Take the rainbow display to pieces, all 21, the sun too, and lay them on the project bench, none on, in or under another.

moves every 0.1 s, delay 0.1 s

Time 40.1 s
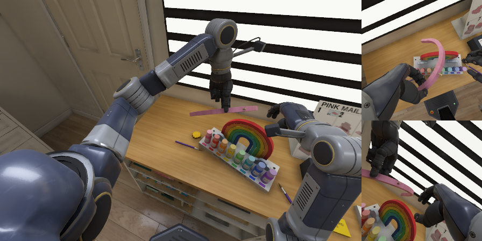C546 R575584332505589546526455585031t515523625i524570625m506570625r490540564l479539558e572622256 L537581345507578438478440423010t515466624i523440625m507442626r490457556l478459551e463562335

R504511525488512505500 L447496506508488505500e439461494
R503511525488512504500 L446498506507489505500e431446486
R502511522488512504500 L444499505506489505500e442463481
R503510520488512504500 L446500504507489504500
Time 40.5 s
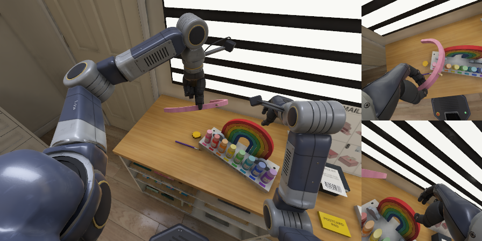C546 R577589342505596527544473586031t515523625i524570625m506570625r490540566l479539559e572615267 L514580348511585449497449414010t515466624i523440625m507441626r490457556l478459551e438549332

R503511519488512504500 L447503505507489505500
R503516519489511504500 L448507505508488506500e464511484
R504521518491510504500 L449512505509487506500e465513482
R503522512492509503500 L452518504509487506500e467503478
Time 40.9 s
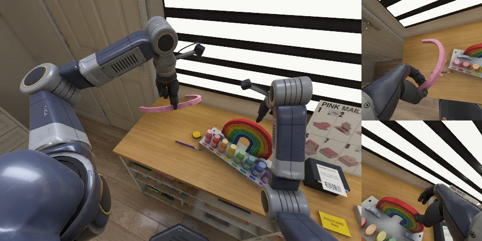C546 R578596351503600509560492580031t515523625i524570625m506570625r490540566l479539559e570607276 L491583351513591461517459410010t515466624i523440625m507441626r490457556l478459551e419547324

R502518504493508502500 L456524503509487506500e469495475
R500511499496504502500 L462532502508487506500e475494477
R500503498499501501500 L469539501508487506500e481501483
L479545500508488506500e492511494
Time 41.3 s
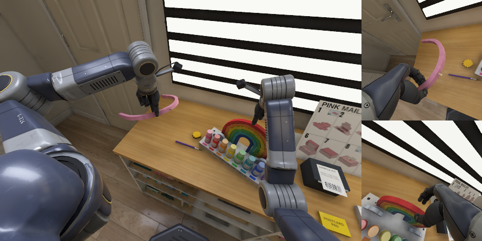C546 R578602353500600500567500574031t515523625i524570625m506570625r490540566l479539559e569605278 L472596353511596475538472412010t515466624i523440625m507441626r490457556l478459551e405547313

L488550499508489505500e498516501
L495552498507490505500
L499552498507490505500
L502552498507490504500
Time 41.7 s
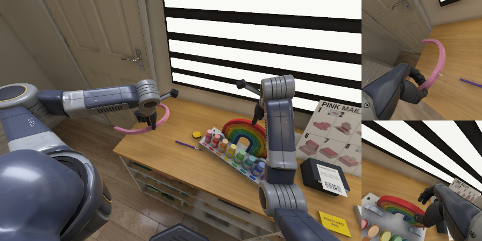C546 R578602353500600500567500574031t515523625i524570625m506570625r490540566l479539559e569605278 L467618354507599486553485417010t515466623i523440625m507441626r490457556l478459551e403554312

L502552497507490504500t501478491m498514493e518528515
L501551497507490505500e520526515
L501548498507491504500e519530511
L500542498e513533503
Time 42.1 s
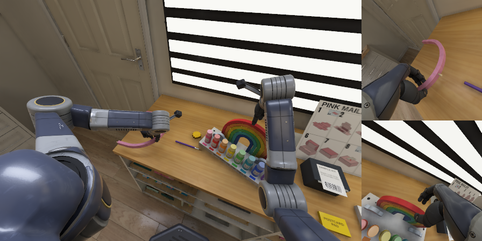C546 R578602353500600500567500574031t515523625i524570625m506570625r490540566l479539559e569605278 L467642354502600497566496425010t514466623i523440625m505441626r490457556l478459551e410566318

L500535498502498501500t502476491i499513495
L500527499
L500521499t502482494i499510497m500511495
L500512499t500493498i499503499m500503499
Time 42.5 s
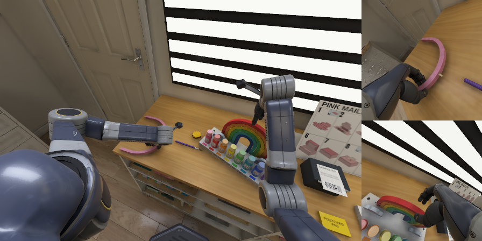C546 R578602353500600500567500574031t515523625i524570625m506570625r490540566l479539559e569605278 L467656354500600500568499427010t514466624i524441625m505442625r490457556l478459551e414578319

L501505499t500500499i499499500m500499500
L501502499t500501499i499497500m500497500
Lt500502499i499496500m500496500
Lt500503500i500495500m500495500
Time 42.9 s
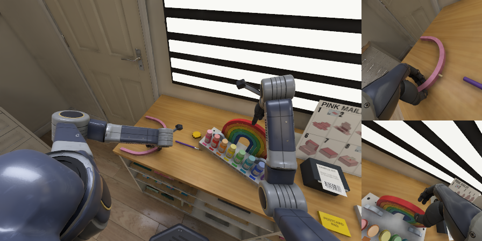C546 R578602353500600500567500574031t515523625i524570625m506570625r490540566l479539559e569605278 L467658354500600500568500427014t514469623i523440625m505440625r490457556l478459551e414580319

Lt501505501i501492501m500491501r500502503l500500503
Lt501504501i501491501m501491501l500501503
R501504499 Lt501504501i501492501r500502507l501502506
R501511499t500502500m500499500 Lm501495501r500500504
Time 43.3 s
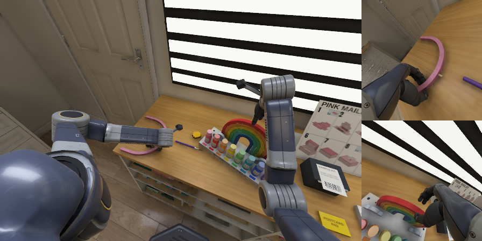C546 R578602353500600500567500574031t515523625i524570625m506570625r490540566l479539559e569605278 L467658354500600500568500427025t515472624i523433625m506432625r490459559l478459554e414580319

R501516499t500510500i500492500m500491500 Li501496500m501497500r500500503l500500503
R501516499t500506499i500499500m500497499 Lt500503500r500500502l500500502
R500512499t501518495i499492498m500491497r500500498l500501498 L500501499499500500500t500503500m500499500r500500502
R500505499t500504500i500496500m500495500r500500501l500500501 Lt500498500i500501500m500501500r500501503
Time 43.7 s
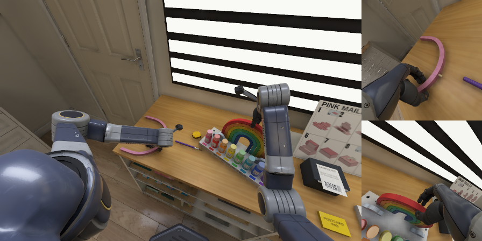C546 R579609353500600500567500574019t515531624i524566625m506565625r490540566l479539559e568609275 L467658354500600500568500427029t515474624i524430625m507430625r490459564l478460558e414580319

Rt500495501i500497501m500502501r500500501l500500501 Lt501489498i499505499m499505499r500501500l501500499
Rt501507498i500498500m500497499r501500500l501500500 Lt502479494i498510498m499510497r500500497l501500497
Rt503525490i499493497m499491495r500500497l501500497 Lt503475491i498513497m499512496r500500497
Rt505538481i497482492m499481491 Lt499511502i500499501m500498501r500500502l500500502
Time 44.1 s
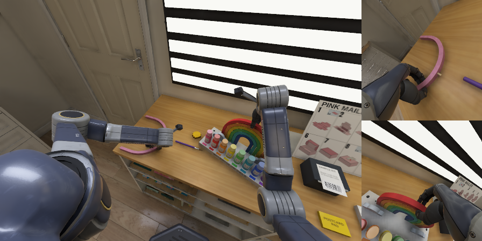C546 R579610353500600500567500574014t515533624i523563625m506563625r490540565l479539559e568609275 L467659354500600500568500427012t516462621i523435624m506436623r490460563l479461557e414580319

Rt504535483i497480492m499480491r500500497l501500497 Lt499515504i501497502m501496502r500500502l500501502
Rt504533483r500500497 Lt499517504i501496502r500500502l500500502
Ri498482493m498481491l500500498 L500500498t500508502m500498501r500500501l500500501
R500494499t504533484i498484494m497483492r500500497l500500498 L500496498t500509500i501493501m500497500
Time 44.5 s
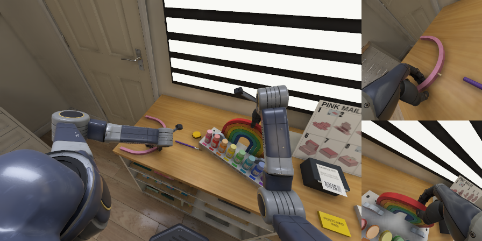C546 R579610353500600500567500574011t516535623i523562625m508562624r490540561l479539556e568609275 L467658354500600500568500427026t515474625i524434626m507432625r490460565l479461559e414580319

R500485499t503530486i498485494m497484493l500500498 L500488498t499504500i501496501m500501500r500500501
R500474498502500498500t503528487i498486495m498485493r500501497l500501498 L497478501499502499500t500503500i500496500m500497500e493485499
R500466498505500496500t503526488i498487495m499486493l500501498 L492472502498505498500t500499500i500499499e485476495
R499458497508500493500t503525490m499486494r500501498 L487467505496509497500i499500499
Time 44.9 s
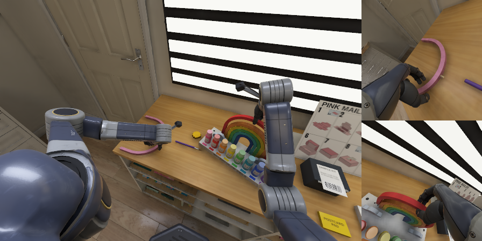C546 R579602353502600502567497574012t516535623i524562625m507562625r490541558l479540553e568607276 L466652354501600498567498425035t515480625i524428626m506430625r490460566l478461559e412577318

R498451496511500489500t502524490i498488496m498487494l500501499 L482463508494512495500
R498447496514500487500r499501499l500501499 L486459509493513494500
R498448496514500487500t502524490l500501499e506488507 L496457508494512494500e484471486
R493455495514499488500r499501499l500501499e505490506 L506461506494512495500
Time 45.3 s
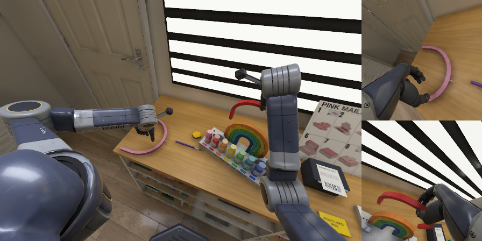C546 R578581352518596520564473572012t516535623i523562625m505562625r490542557l478541551e570602280 L461636357508599489552486416035t515478625i523428625m506429625r490460566l478461559e401564310

R486464494513496490500r500501499 L510468505494513495500
R475476492511491493500 L512471504493514494500
R464486489509486495500 L512471504493515493500
R457498487507483497500 L514470503493515493500
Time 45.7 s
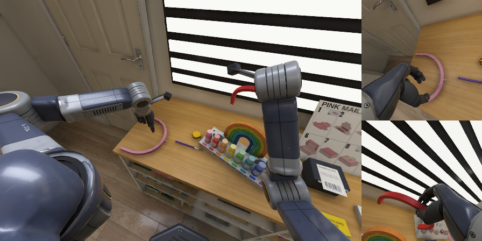C546 R570567351527588539553453570012t516535623i523562625m505562625r490543556l478542551e570599282 L465622359513597477533474409035t515478625i523428625m506429625r490460566l478461559e399556307

R454505487507483497500 L517468503493515493500e506492506
R455511488507483497500 L521466503493515493500e510490510
R458515488507482498500 L523465503493515494500
R461520488507482498500 L523466503493515494500
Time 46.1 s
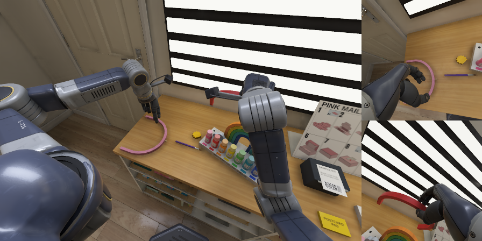C546 R550570346519582554531443576012t516535623i523562625m505562625r490543556l478542551e566608276 L473608361516592464509462408035t515478625i523428625m506429625r490460566l478461559e401553309

R463524489508482498500 L523467503492515493500
R463527489508482498500 L522470502492515493500
R463529489507483497500 L521472500493515494500
R468526491506485498500 L520475499493515494500e520495515
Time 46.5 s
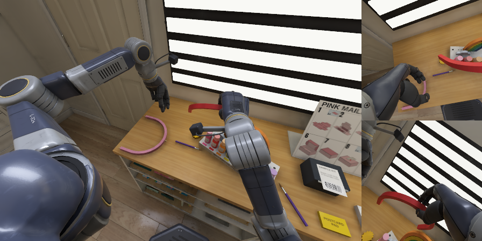C546 R533580342505575566509434574012t516535623i523562625m505562625r490543556l478542551e565621262 L482594362515585450484452414035t515478625i523428625m506429625r490460566l478461559e408551316

R476519493505488499500t501523490r500501500 L519478499493514493500
R486511495503493499500 L522479497493513494500
R495504497 L526479494494512495500
L529486487494512495500
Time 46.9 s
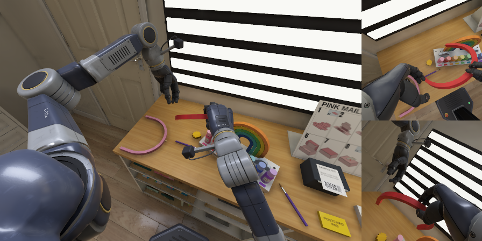C546 R523587339497571570496429571012t515535623i523562625m505562625r490543556l478542551e564628249 L491584361511578439462446425035t515478625i523428625m506429625r490460566l478461559e417550323

R501499499500499501500t501525490i498486495m500486493 L531499479493513494500
L527508477494512494500e515512509
R501499498501500500500 L520509481496510495500
L511506487497506497500
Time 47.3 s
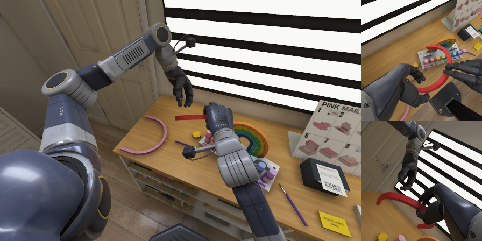C546 R523587340496571570496430571012t515535623i523562625m506562625r490543556l478542551e564628249 L503584354505572431444444438035t515478625i523428625m506429625r490460566l479461559e424553328

hold
Rt501524490i499488496 L501500498
hold
hold
